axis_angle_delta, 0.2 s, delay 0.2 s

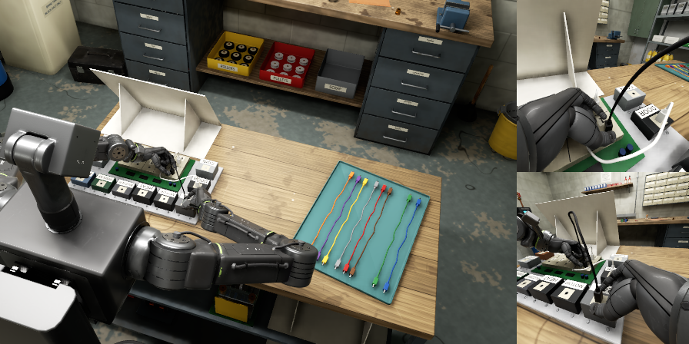R 453 -59 75, 4 72 -70, 100 1 7, 14, tips 13 21 104, 13 58 105, 5 37 62, -8 34 55, -18 33 50. L 581 54 55, -13 -68 -72, -99 14 4, 14, tips 13 -21 104, 13 -57 105, 6 -36 62, -9 -34 55, -18 -33 50. Base. Camera -353 -486 1214, 65 16 -74, 29 -96 5

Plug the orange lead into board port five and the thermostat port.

right position: 0.0 -1.4 2.7; rotation: -0.96 0.23 -0.15 0.3; gripper: 1.3; thumb: 0.0 0.0 0.0; index: 0.0 -0.1 0.0; middle: 0.0 0.0 -0.1; ring: 0.0 0.0 0.0; little: 0.0 0.0 -0.1
left position: 0.3 1.3 2.3; gripper: 1.3; thumb: 0.0 0.1 -0.1; index: 0.0 0.0 0.0; middle: 0.0 0.0 0.0; ring: 0.0 0.0 0.0; little: 0.0 0.0 -0.1
base: 0.0 0.0 0.0
